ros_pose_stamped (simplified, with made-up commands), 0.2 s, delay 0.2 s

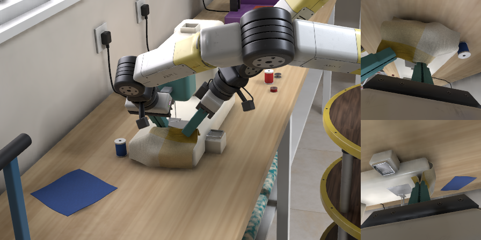R 616 204 895, 60 0 -80, -1 100 0, 3. L 696 181 896, 0 -64 -77, 100 0 0, 3. Camera 146 1533 1586, 31 -85 -42, -95 -32 -6
right_pose: {position: {x: 0.6155, y: 0.2036, z: 0.8955}, orientation: {x: -0.003, y: 0.948, z: 0.000, w: 0.319}}
right_gripper: {position: 0.0027}
left_pose: {position: {x: 0.6963, y: 0.1815, z: 0.8957}, orientation: {x: 0.664, y: 0.665, z: -0.242, w: 0.242}}
left_gripper: {position: 0.0027}

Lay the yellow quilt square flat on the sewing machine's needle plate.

right_pose: {position: {x: 0.6143, y: 0.2023, z: 0.8801}, orientation: {x: -0.004, y: 0.949, z: 0.000, w: 0.317}}
right_gripper: {position: 0.0043}
left_pose: {position: {x: 0.6969, y: 0.1789, z: 0.8816}, orientation: {x: 0.664, y: 0.665, z: -0.241, w: 0.244}}
left_gripper: {position: 0.0011}
